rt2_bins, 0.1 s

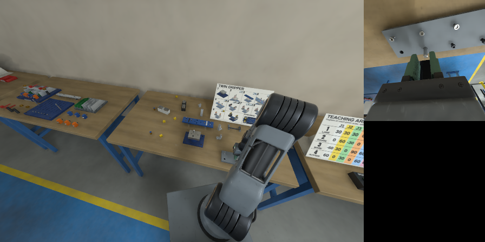R 312 -252 73, 0 1 -100, -41 -91 0, 24. Base. Head -10 46. Camera 19 152 763, 68 -12 -72, -17 -98 0

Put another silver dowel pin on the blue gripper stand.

0 128 128 122 128 128 128 189 128 128 128 128 128
